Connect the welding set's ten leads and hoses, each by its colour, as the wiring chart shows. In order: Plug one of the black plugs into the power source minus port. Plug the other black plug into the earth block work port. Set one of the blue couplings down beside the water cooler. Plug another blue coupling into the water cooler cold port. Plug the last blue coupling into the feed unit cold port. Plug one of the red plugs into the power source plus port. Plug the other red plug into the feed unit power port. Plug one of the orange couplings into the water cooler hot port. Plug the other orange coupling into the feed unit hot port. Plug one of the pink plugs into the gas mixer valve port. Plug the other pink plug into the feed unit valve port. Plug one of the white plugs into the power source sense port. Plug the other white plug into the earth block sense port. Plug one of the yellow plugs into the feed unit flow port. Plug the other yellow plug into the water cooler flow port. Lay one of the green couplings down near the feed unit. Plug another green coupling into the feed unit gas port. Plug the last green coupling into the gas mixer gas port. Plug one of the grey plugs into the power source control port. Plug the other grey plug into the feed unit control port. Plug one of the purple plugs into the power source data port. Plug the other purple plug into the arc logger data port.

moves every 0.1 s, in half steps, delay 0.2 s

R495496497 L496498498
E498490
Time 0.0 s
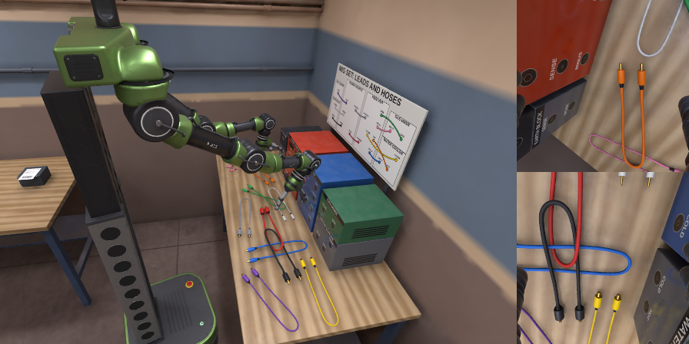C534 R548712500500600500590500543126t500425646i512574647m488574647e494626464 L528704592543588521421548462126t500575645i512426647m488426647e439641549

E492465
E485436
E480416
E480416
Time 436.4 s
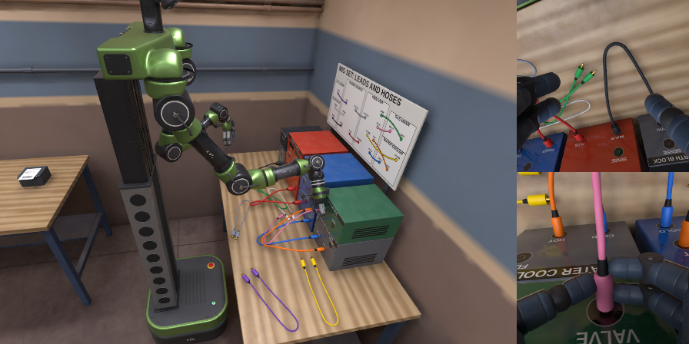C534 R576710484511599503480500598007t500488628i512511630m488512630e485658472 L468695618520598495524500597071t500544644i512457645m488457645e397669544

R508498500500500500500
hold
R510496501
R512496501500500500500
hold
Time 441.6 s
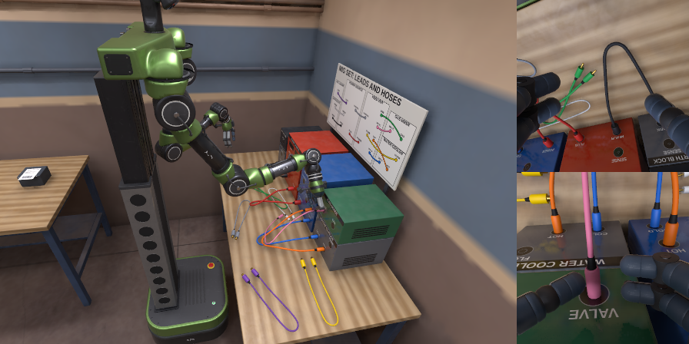C534 R571702488513599503475500597027t500477630i512522631m488521631e480660472 L469695618520598495524500597071t500544644i512457645m488457645e397669544

R435506588500476500500
R437516586502474500500t500498500i500502500m500501500
R439530584502474502500m500501500
R440542579500474502500
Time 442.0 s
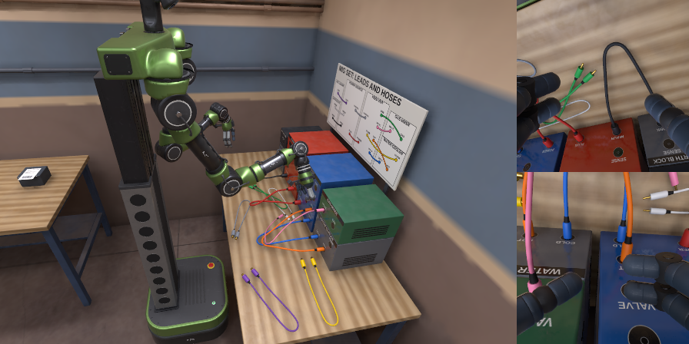C534 R561702502513599505462501593031t500475630i512523631m488523631e473663475 L469695618520598495524500597071t500544644i512457645m488457645e397669544

R442556573500476502500
R446566569500478502500i500501500m500501500
R448572565500478500500
R449578561500478502500
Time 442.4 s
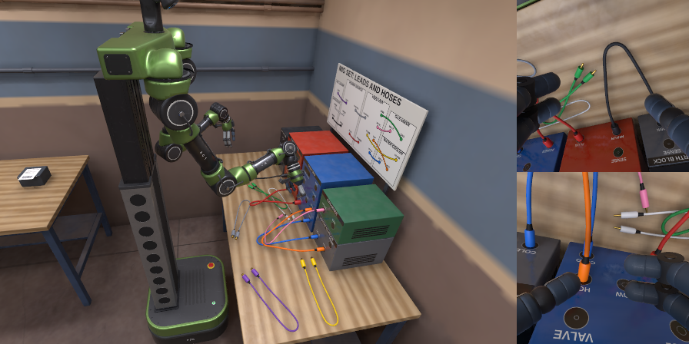C534 R552710515512599506450501586033t500474630i512524631m488524631e467665477 L469695618520598495524500597071t500544644i512457645m488457645e397669544

R453582557500480500500
R459586550500480502500
R466596538502484500500
R475602527502488500500
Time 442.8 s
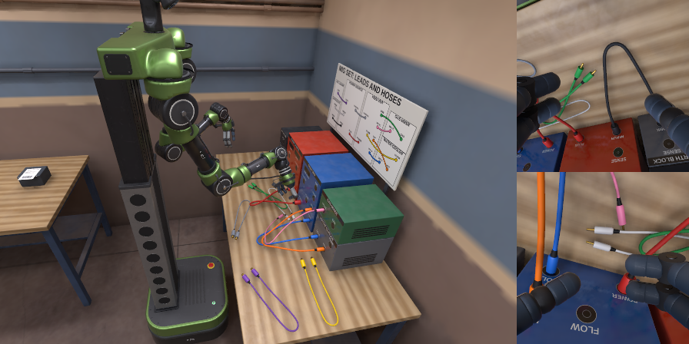C534 R545723525510599507440501580033t500474630i512525631m488525631e463666478 L469695618520598495524500597071t500544644i512457645m488457645e397669544

R483606515502492500500
R490606507500494500500
R492600500500494500500
R494588498
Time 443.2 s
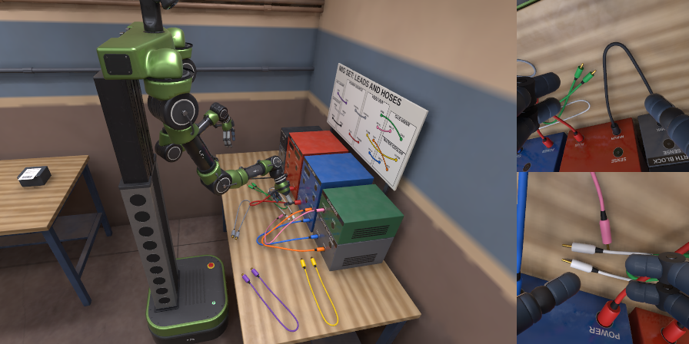C534 R542740528509599507436500577033t500474630i512525631m488525631e463665480 L469695618520598495524500597071t500544644i512457645m488457645e397669544

R494568496
R496546498
R498526498
R498512498
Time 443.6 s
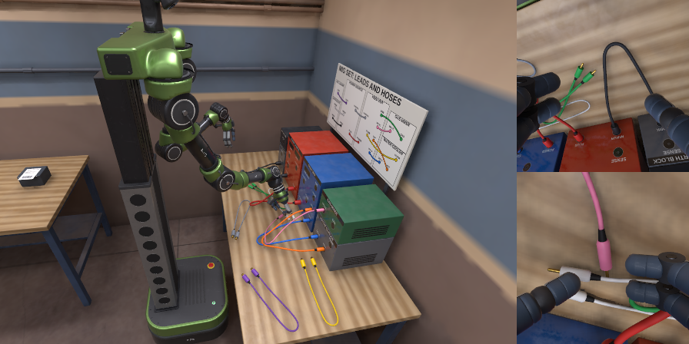C534 R541753528509599507434500575033t500474630i512525631m488525631e466663483 L469695618520598495524500597071t500544644i512457645m488457645e397669544

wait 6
R500498498
hold
hold
R498502498i500499500m500499500
R498506498502498500500
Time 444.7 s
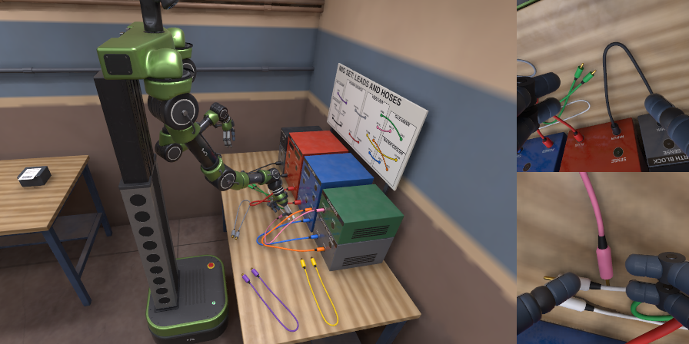C534 R541754528509599508434500575033t500474630i512525631m488525631e467663484 L469695618520598495524500597071t500544644i512457645m488457645e397669544

R498510500t500502499i500499499m500499499
R498512500t500504498i500497499m500497499
R500512500t500502499i500499499m500499499
R500512502t500505498i500496499m500496499
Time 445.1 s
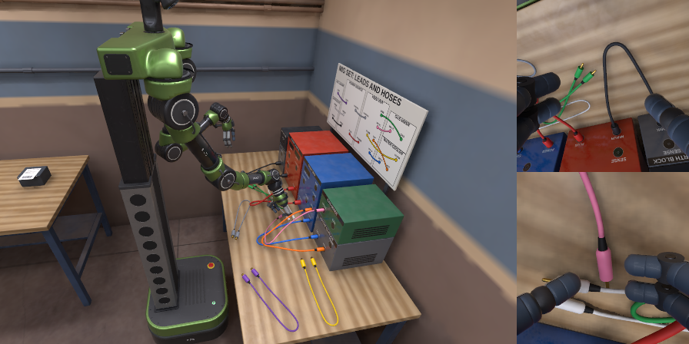C534 R541756528509599508434500575031t500476629i512524630m488523630e467663484 L469695618520598495524500597071t500544644i512457645m488457645e397669544

R500512502500498500500t500500501i500499500m500500501
R498512500t500504499i500497499m500497499
R498512500t500501502i500498501m500498501
R498512500t500502500i500498500m500498500
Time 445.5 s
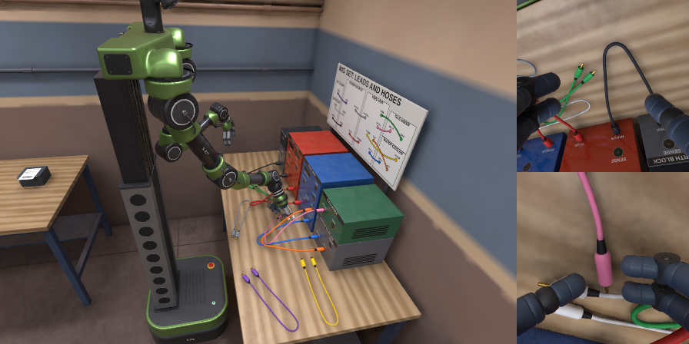C534 R541758529509599508433500574026t500478629i512521630m488522630e469662485 L469695618520598495524500597071t500544644i512457645m488457645e397669544

R498512500t500500501i500499501
R498512498
R498512498
R498512498
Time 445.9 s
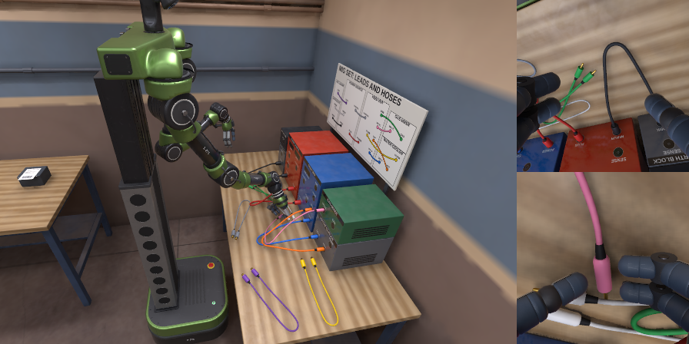C534 R541760529509599508433500574023t500480629i512520630m488520630e470661487 L469695618520598495524500597071t500544644i512457645m488457645e397669544

R500510498
hold
R500504498
R498504498
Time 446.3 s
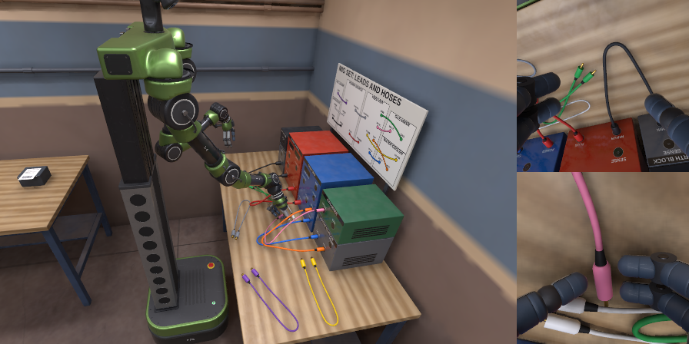C534 R541762529509599508433500574023t500480629i512520631m488520630e471660488 L469695618520598495524500597071t500544644i512457645m488457645e397669544

R498504500
R498504500
hold
R498502498
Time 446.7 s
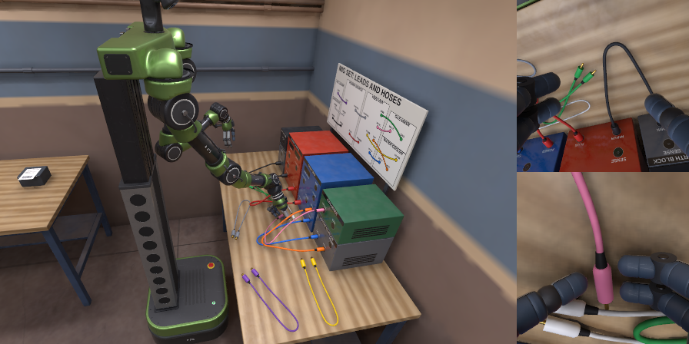C534 R541763529509599508433500574023t500480629i512520631m488520630e472659489 L469695618520598495524500597071t500544644i512457645m488457645e397669544

R498502498
R498504498
R498498498
hold
Rt500499501
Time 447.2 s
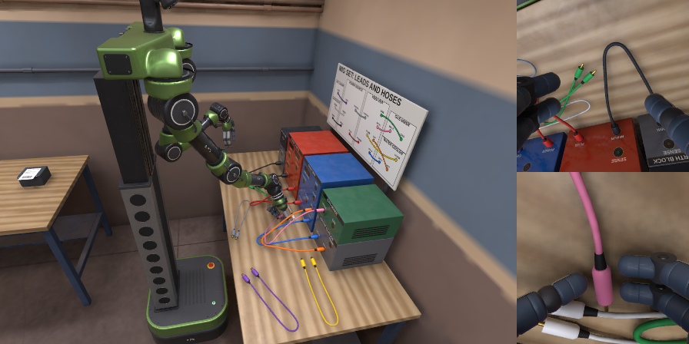C534 R541763529509599508433500574023t500480629i512519630m488520630e473659489 L468695618520598495524500597071t500544644i512457645m488457645e397669544

hold
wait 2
R500502498t500501500i500498500m500499500
Ri500499500
R500502500t500504498i500497499m500497499
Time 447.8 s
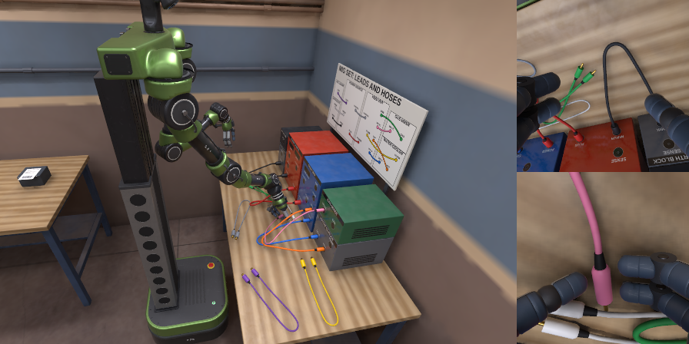C534 R541763529509599508433500574023t500479630i512520631m488520630e472659489 L469695618520598495524500597071t500544644i512457645m488457645e397669544

R500502500t500506497i500496498m500496498
hold
Ri500497499m500497499
Rt500502500i500498500m500498500
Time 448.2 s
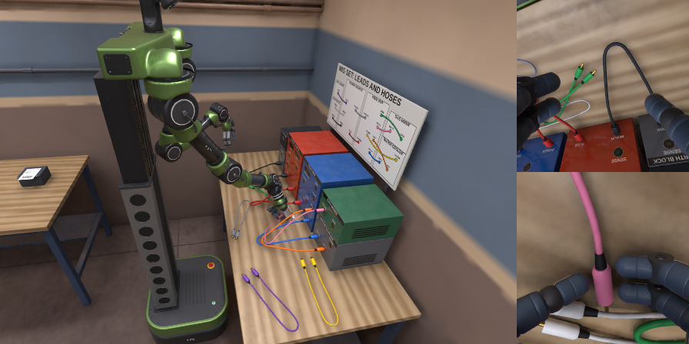C534 R541764529509599508433500574016t500484627i512516629m488517629e473658489 L469695618520598495524500597071t500544644i512457645m488457645e397669544

Rt500502500i500498500m500498500
Rt500502500i500498500m500498500
Rt500502500i500498500m500498500
Rt500502500i500498500m500498500
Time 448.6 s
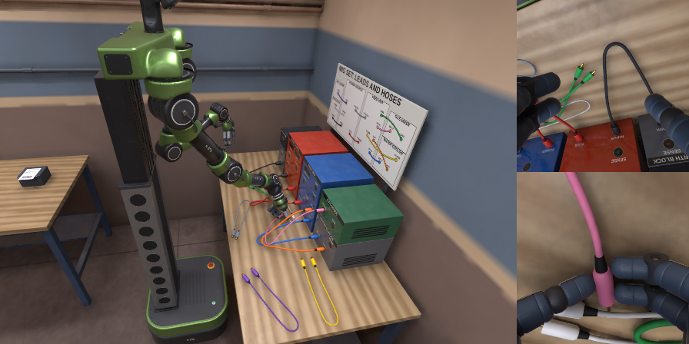C534 R541764529509599508433500574011t500486627i512514629m488515629e473658489 L469695618520598495524500597071t500544644i512457645m488457645e397669544

Ri500498500m500497500
Rm500498500
hold
R498494498
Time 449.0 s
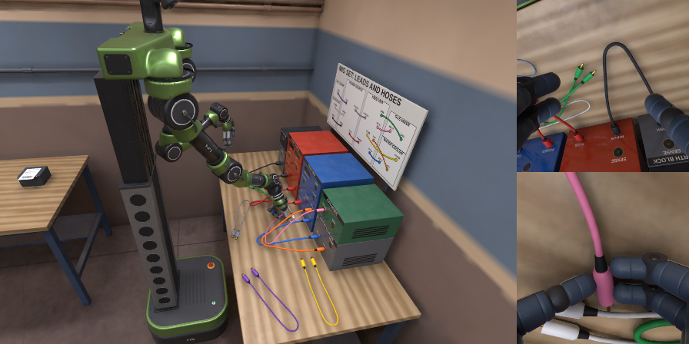C534 R541764529509599508433500574010t500487628i512513630m488514629e473658489 L469695618520598495524500597071t500544644i512457645m488457645e397669544

R498488498502500498500
R498472496506500494500
R496456494509500489500
R495438490511502487500
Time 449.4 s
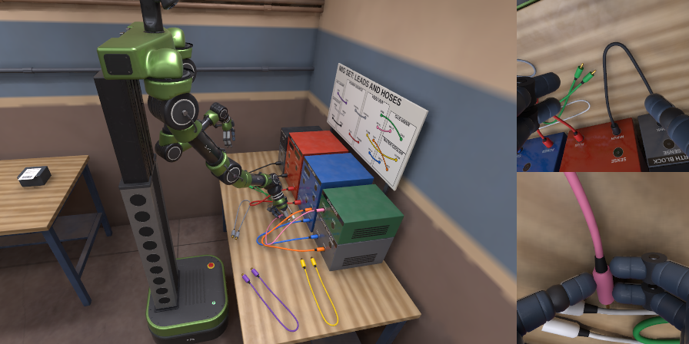C534 R542762529510599509433500574010t500487628i512513630m488514630e471660487 L469695618520598495524500597071t500544644i512457645m488457645e397669544

R495426486513504485500t500502499
R499418482511508485500t500503499i500498499m500498499
R501416478511510487500i500497499m500497499
R505416476509514489500t500504499
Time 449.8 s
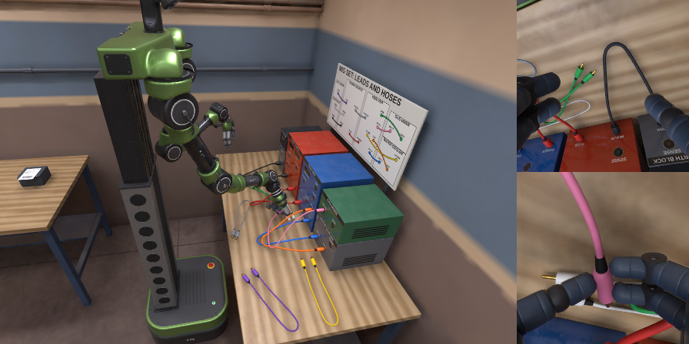C534 R541752528517597515434500575009t500487628i512513630m488514630e461667478 L468695618520598495524500597071t500544644i512457645m488457645e397669544

R507416474507516490500
R510418471506520492500t500504498i500497499m500497499
R516420469504522496500i500496499
R524422467502524498500
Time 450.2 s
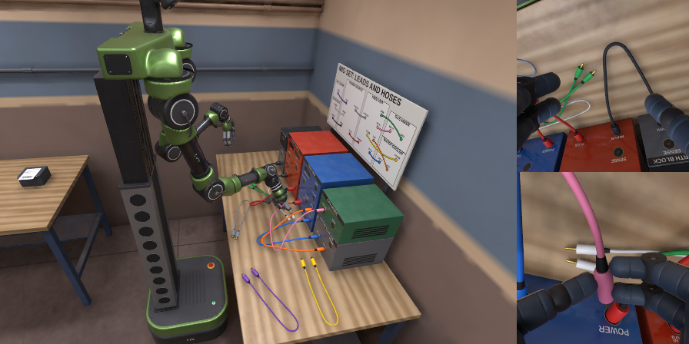C534 R543738524524595518441500581009t500488628i512513630m488513630e455669472 L469695618520598495524500597071t500544644i512457645m488457645e397669544

R530426464498524502500
R538432462496526506500t500502499i500497498m500498499
R544436461495526510500
R548444463495528512500
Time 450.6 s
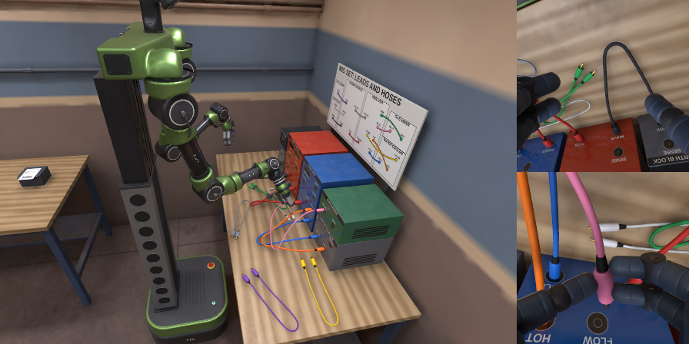C534 R547726518526595515452500588008t500488628i512513630m488513630e457669472 L469695618520598495524500597071t500544644i512457645m488457645e397669544

R548450465495528512500i500498499
R550460471495528512500
R553470477495528514500
R553480483495526514500
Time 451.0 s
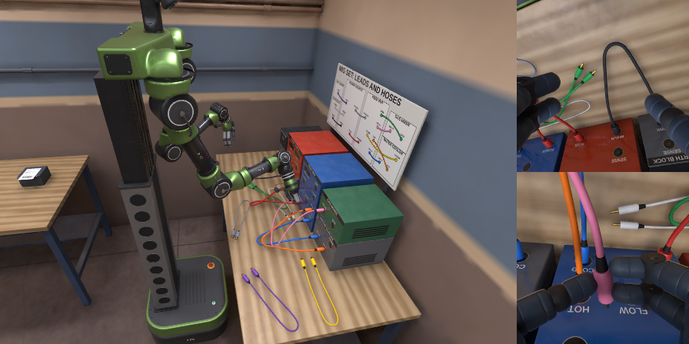C534 R555718513522597508466499594009t500487628i512513630m488513630e466666476 L469695618520598495524500597071t500544644i512457645m488457645e397669544

R549488487495524512500
R540492492497520510500
R530494494498514506500
R518496495498508504500
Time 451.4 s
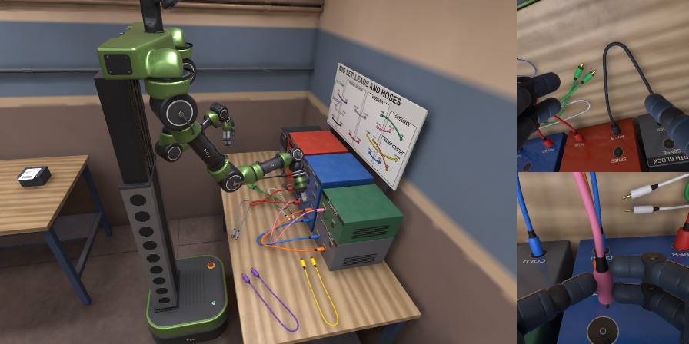C534 R563716511515599503479500598009t500487628i512513630m488513630e478659481 L469695618520598495524500597071t500544644i512457645m488457645e397669544

hold
hold
hold
hold
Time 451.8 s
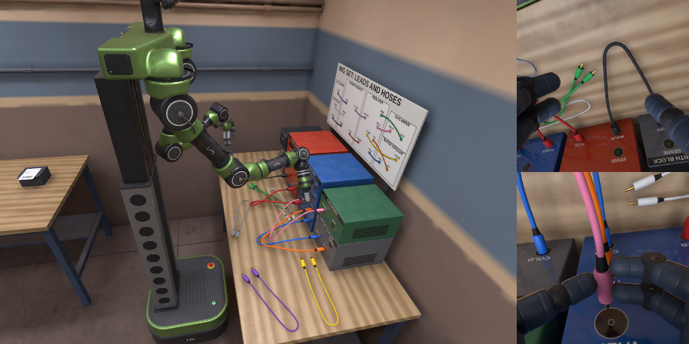C534 R566716510513599502482500598009t500487628i512513630m488513630e481657482 L469695618520598495524500597071t500544644i512457645m488457645e397669544

R500496500502500496500
R502494500502498492500
R504492500503496488500
R506492500503496486500
hold
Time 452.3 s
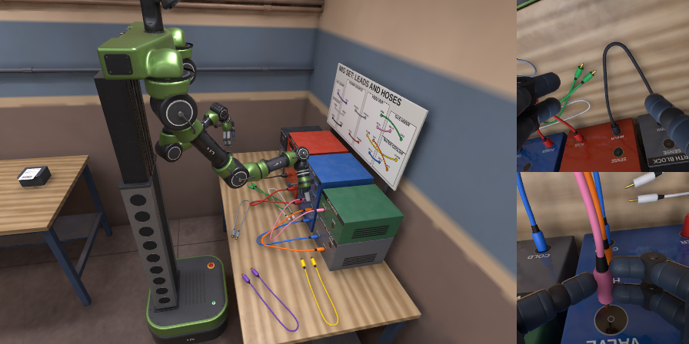C534 R566715510517599503482500598009t500487628i512513630m488513630e480658481 L469695618520598495524500597071t500544644i512457645m488457645e397669544

R502496500
hold
hold
hold
